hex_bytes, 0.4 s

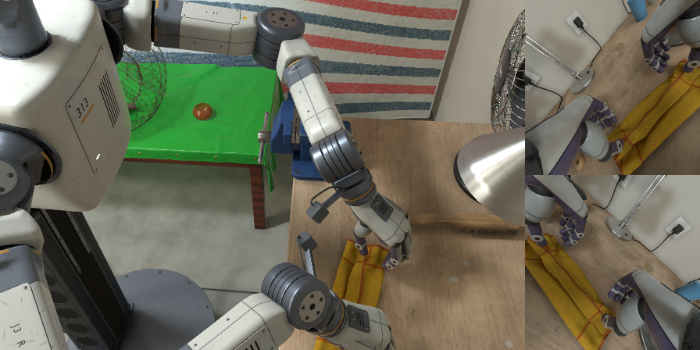R 124 802 336, -1 100 1, 100 1 -2, 30, tips 15 24 124, 21 70 125, 4 69 126, -12 69 121, -28 71 109. L 179 802 502, 0 100 0, -84 0 54, 30, tips 15 -24 124, 21 -70 125, 4 -69 125, -12 -69 122, -28 -72 109. Base. Camera 1252, -3 75 66, 100 4 0

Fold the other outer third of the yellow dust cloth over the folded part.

7D88337DE8D17FC9EDAD98008008008008008008008008008008008008008008007C67B17D571A812653AD2800800800800800800800800800800800800800800800800800800
